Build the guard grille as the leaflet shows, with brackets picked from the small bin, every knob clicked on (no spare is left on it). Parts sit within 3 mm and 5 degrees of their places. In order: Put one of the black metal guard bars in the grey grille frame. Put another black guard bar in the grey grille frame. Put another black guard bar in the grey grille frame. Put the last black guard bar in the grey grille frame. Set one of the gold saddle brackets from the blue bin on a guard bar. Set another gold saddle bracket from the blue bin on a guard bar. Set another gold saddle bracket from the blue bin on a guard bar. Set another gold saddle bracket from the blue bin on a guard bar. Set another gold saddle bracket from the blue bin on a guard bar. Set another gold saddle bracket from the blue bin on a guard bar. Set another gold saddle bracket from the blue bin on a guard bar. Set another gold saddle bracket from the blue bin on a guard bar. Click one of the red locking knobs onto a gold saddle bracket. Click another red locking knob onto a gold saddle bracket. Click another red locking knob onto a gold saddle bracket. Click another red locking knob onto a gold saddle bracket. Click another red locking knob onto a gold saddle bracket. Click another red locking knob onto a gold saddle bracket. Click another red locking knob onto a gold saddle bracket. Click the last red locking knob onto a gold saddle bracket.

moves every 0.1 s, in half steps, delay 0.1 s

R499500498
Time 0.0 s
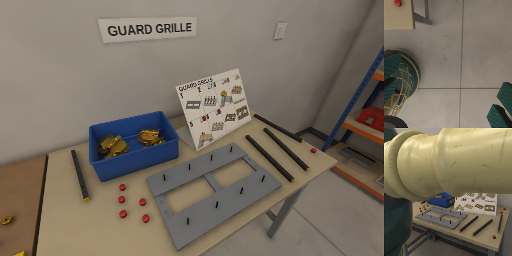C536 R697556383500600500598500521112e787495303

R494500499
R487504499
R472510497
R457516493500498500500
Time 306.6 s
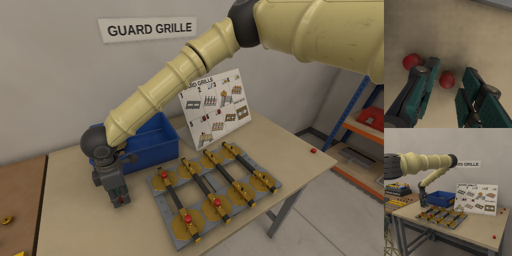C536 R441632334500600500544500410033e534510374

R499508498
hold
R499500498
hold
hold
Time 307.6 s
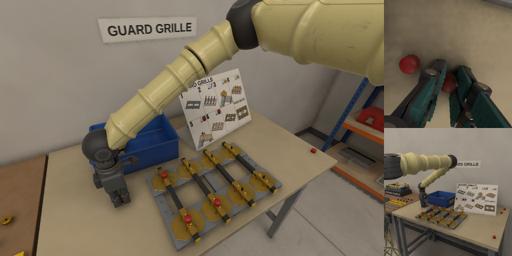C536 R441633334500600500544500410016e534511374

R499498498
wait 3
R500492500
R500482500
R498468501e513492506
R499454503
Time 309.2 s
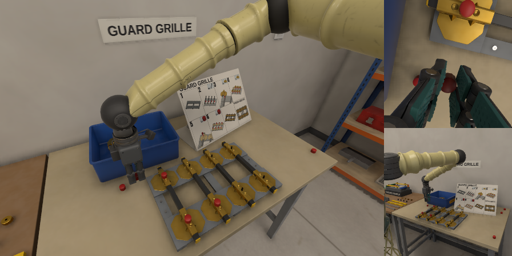C536 R459613343499600500544500410016e563502381

R580498541
R575496542
R572496541
R573500538
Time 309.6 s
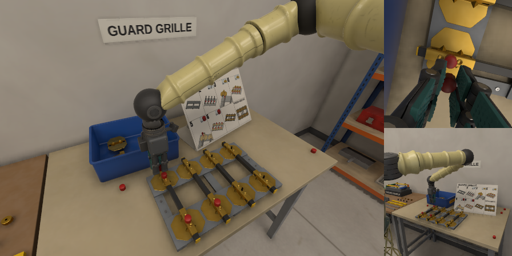C536 R476612352499600500544500410016e583503383

R572500537
R564500535
R549510527
R535518520
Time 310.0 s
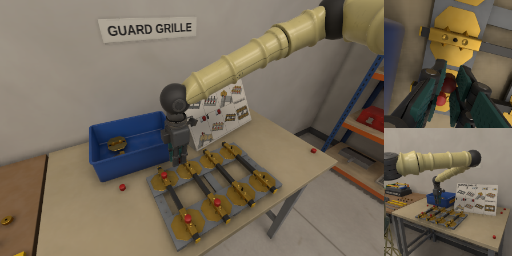C536 R491613360499600500544500410016e599506382

R527520516
R525518512
R520514508
R512512504
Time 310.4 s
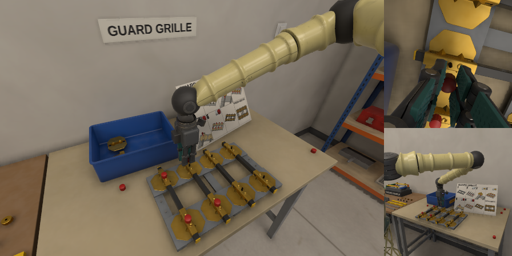C536 R497617364500600500544500410016e604508381

R506510501
R503508501
R502506499
R502506499
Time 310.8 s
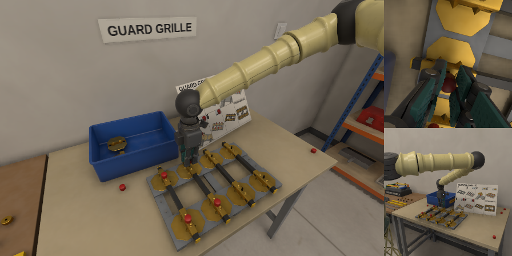C536 R498619365500600500544500410016e604508381

R502506499
hold
R499500498
R499500498
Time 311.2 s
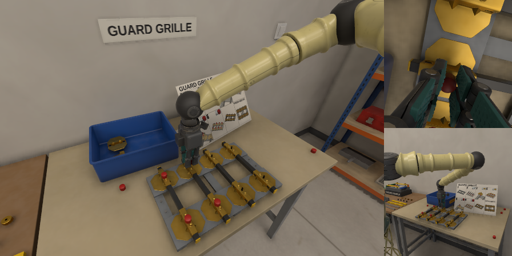C536 R498621365500600500544500410016e604508381

hold
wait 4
R499502498
R499504498
R499504498
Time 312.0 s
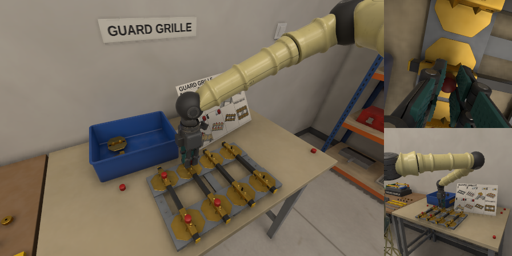C536 R498621364500600500544500410016e604508381

R499504498
R499504498
R500506500
R501506497
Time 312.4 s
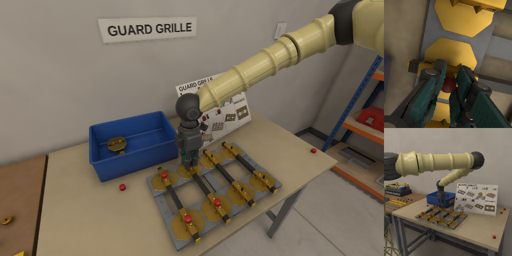C536 R498623365500600500544500410016e603508381

R501508497
R499506498
R499506498
R499504498
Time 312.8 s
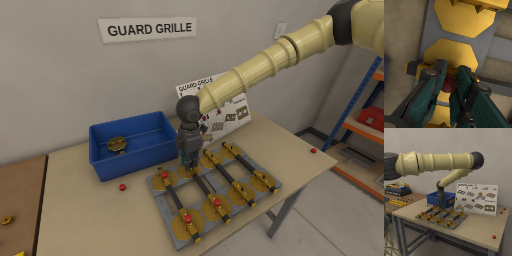C536 R498624365500600500544500410016e602508381

R501504497
R501504497
hold
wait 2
R499502498
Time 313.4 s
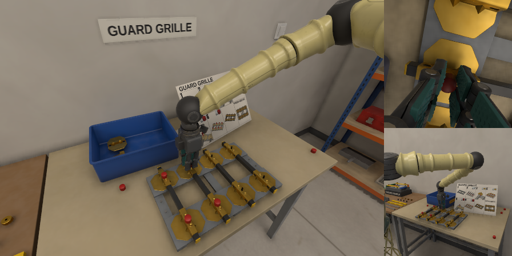C536 R498624365500600501544501410016e602508381

hold
R499500498
R498498497
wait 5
R497496499
hold
R499494498
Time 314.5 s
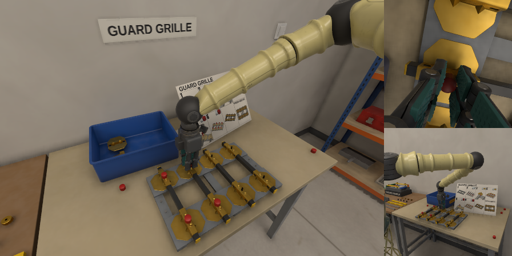C536 R498624365500600500544500410016e602508381

hold
hold
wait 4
R499498498500500500500
hold
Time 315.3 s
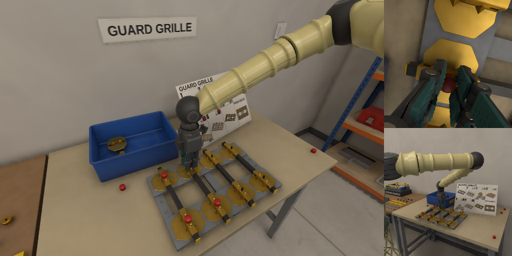C536 R498624365500600500544500410016e602508381

hold
hold
hold
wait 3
R499498498500500500516
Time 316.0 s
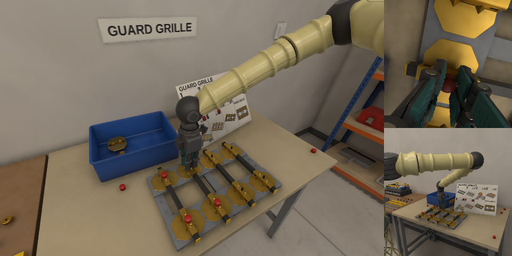C536 R498624365500600501545500410016e602508381

hold
hold
R502500499
hold
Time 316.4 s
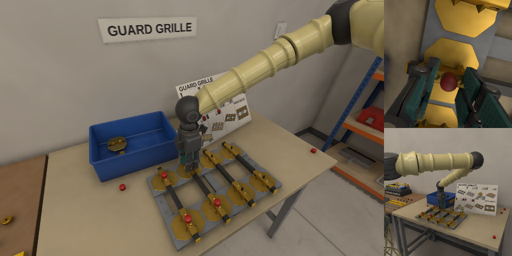C536 R498624365500600501545500410032e602508381

hold
hold
R499490498
R498478497498500501500
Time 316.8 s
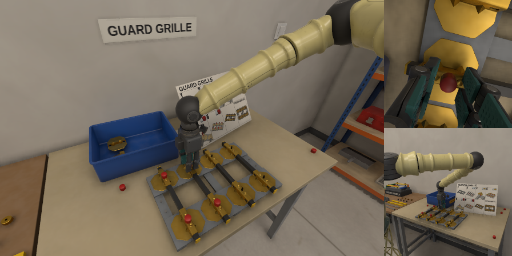C536 R498624365500600501545500410032e602508381

R492466496
R484460494
R458460487
R432464477
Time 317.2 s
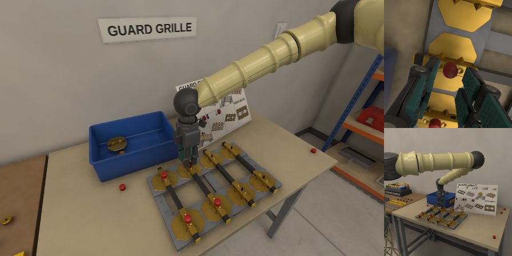C536 R494616363499600500544500410032e601506381

R415476472
R408490469
R406498471
R406500473e394490495
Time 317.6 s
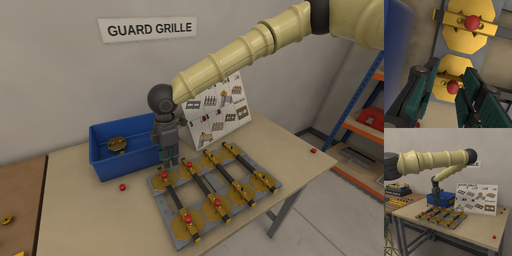C536 R474613357500600500545500410032e579501382

R408502472
R411502470
R413500469
R415504470
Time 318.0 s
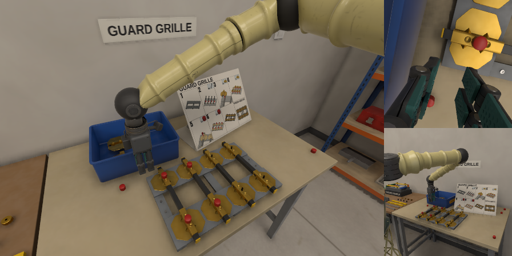C536 R452614350500600500545499410032e557500380

R429516475
R445528481e440518485
R461540485
R471546488
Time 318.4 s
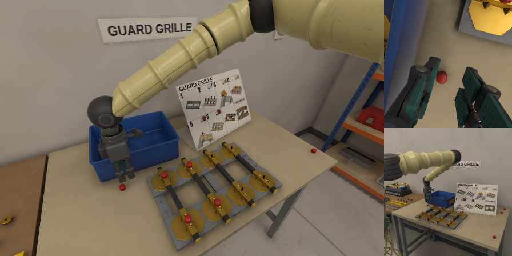C536 R441621347500600500544499410032e542502376

R478542493
R484536494
R492528496
R498524497
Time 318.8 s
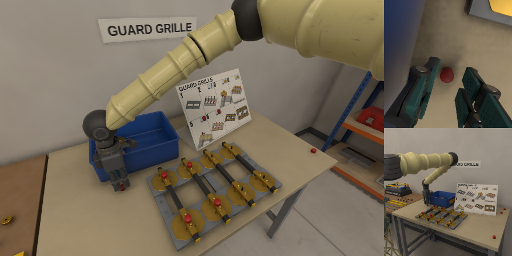C536 R438628346500600500545500410032e536506374

R499520498
R499518498
R501514497
R501512497
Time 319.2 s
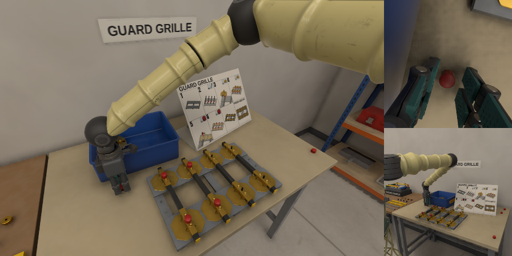C536 R438632345500600500545500410032e534508374

R501508497
hold
hold
hold
R499500498500500500468
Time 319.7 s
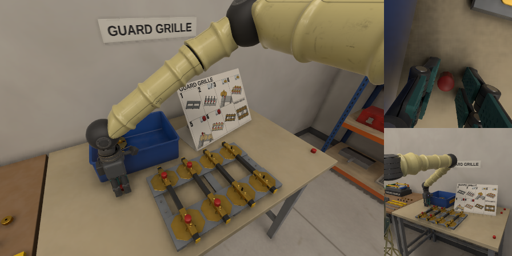C536 R438633345500600500545500410032e534509374

hold
hold
hold
hold
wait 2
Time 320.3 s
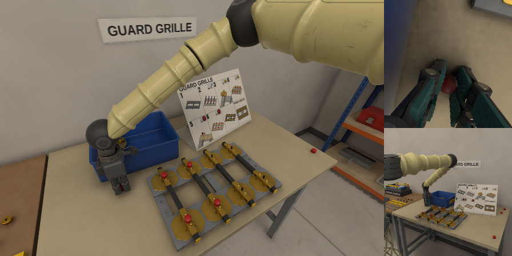C536 R438633345500600500545500410017e534509373

hold
R500490500e497488499
R500478500
R500460500
R508448502
